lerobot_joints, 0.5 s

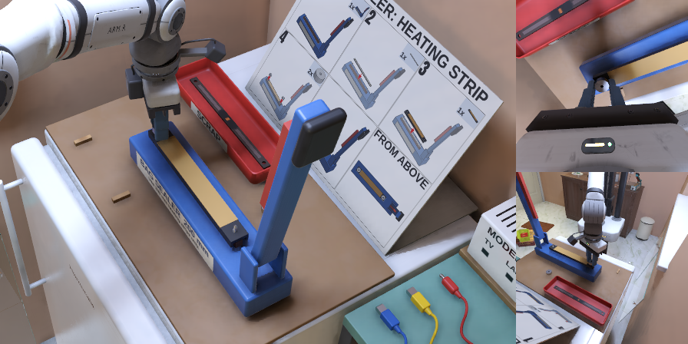R joints -19 32 87 0 61 -135, 614 193 102, 0 0 -100, -44 -90 0, 25. Torso joints 430. Base. Camera 73 -575 1077, 46 46 -76, 75 -66 6
{"j1.pos": -19.2, "j2.pos": 31.8, "j3.pos": 86.9, "j4.pos": 0.1, "j5.pos": 61.2, "j6.pos": -134.6, "grip.pos": 23, "t1.pos": 430.1, "forward.pos": 0.0, "left.pos": 0.0, "turn_left.pos": 0.0}

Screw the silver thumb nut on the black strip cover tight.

{"j1.pos": -19.2, "j2.pos": 31.9, "j3.pos": 86.9, "j4.pos": 0.0, "j5.pos": 61.0, "j6.pos": -112.1, "grip.pos": 0, "t1.pos": 430.0, "forward.pos": 0.1, "left.pos": 0.0, "turn_left.pos": 0.0}
